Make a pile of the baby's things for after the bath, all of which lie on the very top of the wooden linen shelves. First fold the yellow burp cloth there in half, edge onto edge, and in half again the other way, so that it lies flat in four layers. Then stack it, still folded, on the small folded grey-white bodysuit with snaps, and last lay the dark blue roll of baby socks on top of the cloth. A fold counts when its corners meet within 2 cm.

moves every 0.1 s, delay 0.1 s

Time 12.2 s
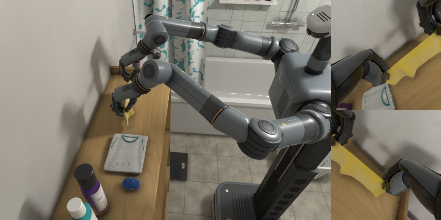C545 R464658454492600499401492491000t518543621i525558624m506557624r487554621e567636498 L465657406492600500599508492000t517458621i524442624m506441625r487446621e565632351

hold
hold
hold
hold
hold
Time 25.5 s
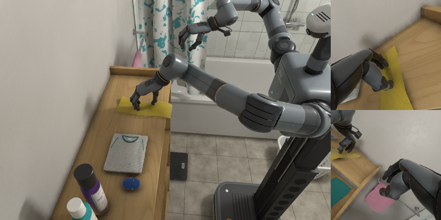C545 R527648499458591496410458493025t517526624i525567624m506568624r486568621e635630561 L483672431494600500599506510037t518475622i526424624m506419624r484419621e567617360

L522494497500502513500
L512498498500501507500
hold
hold
hold
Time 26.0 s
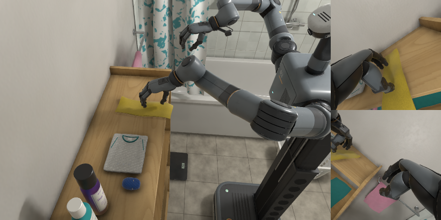C545 R527648499458591496410458493025t517526624i525567624m506568624r486568621e635630561 L489670430480598500598520508056t517489624i527417625m506416624r484416621e570616355

hold
hold
L502499499
L505498498500501502500
L511497498500502507500
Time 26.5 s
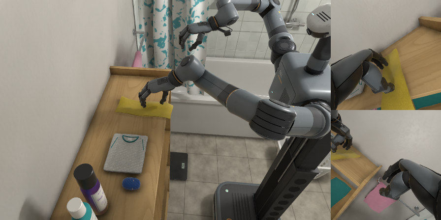C545 R527648499458591496410458493025t517526624i525567624m506568624r486568621e635630561 L489670430480598500598520508056t517489624i527417625m506416624r484416621e570616354

L518495497500502512500
L525494497500503515500
L528494497500503516500
L528495496500503517500e510503484
L527497497501503517500e508504486
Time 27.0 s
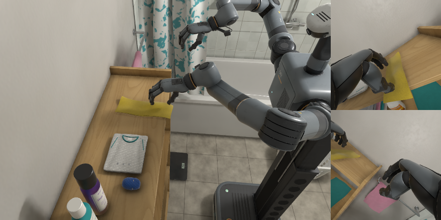C545 R527648499458591496410458493025t517526624i525567624m506568624r486568621e635630561 L500667429456590501590544504056t517489624i527417625m506416624r484416621e576617345

L526499498501504517500e505508489
L522504497500503517500e501510491
L519509497500503517500
L515516498500503517500
L511523499500503517500
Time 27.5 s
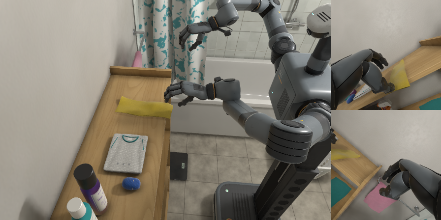C545 R527648499458591496410458493025t517526624i525567624m506568624r486568621e635630561 L512668428429571505571571499056t517489624i527417625m506416624r484416621e575624341

L507526500500503515500
L504525500500503513500e485518510
L503519500500502510500e488514508
L502512500500502506500e493513505
L501507500500501503500e496510501
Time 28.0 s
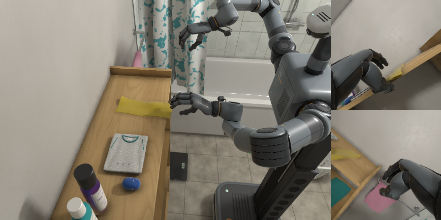C545 R527648499458591496410458493025t517526624i525567624m506568624r486568621e635630561 L514679428415552508551586496056t517489624i527417625m506416624r484416621e568633344

hold
hold
L500500499
hold
L498502500
L495504500500501500500
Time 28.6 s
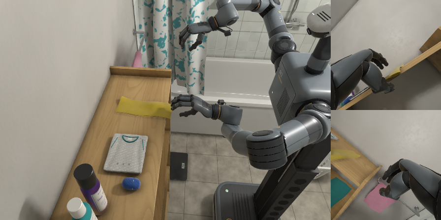C545 R527648499458591496410458493025t517526624i525567624m506568624r486568621e635629561 L514680427414550509550587495056t517489624i527417625m506416624r484416621e568634344

L490507500500503500500
L484510499500504500500
L481509500500503500500
L482505501500502500500
L485501502e499498503
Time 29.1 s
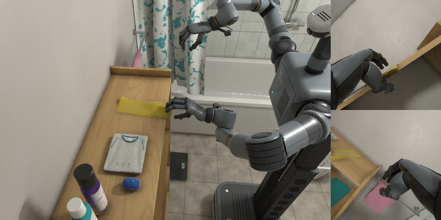C545 R527648499458591496410458493025t517526624i525567624m506568624r486568621e635629561 L507684428414550512549587493056t517489624i527417625m506416624r484416621e568636344

L488500502e498497505
L493499502t500498500i500501500r500503500
L498498501t501493500i500504500m500502500
L502498499t500497500i500502500r500502500
L503497499t500496500i500505500m500505500r500504500
